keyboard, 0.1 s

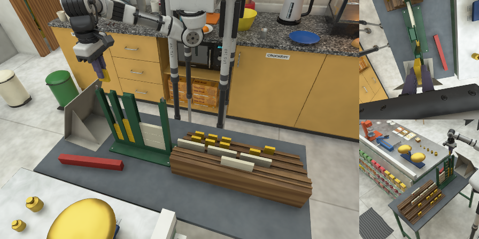R -288 408 640, 0 100 0, -32 0 -95, 11. Base. Camera 803, -4 71 70, 100 6 0

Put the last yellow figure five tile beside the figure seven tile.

> a4 f7 w1 x11
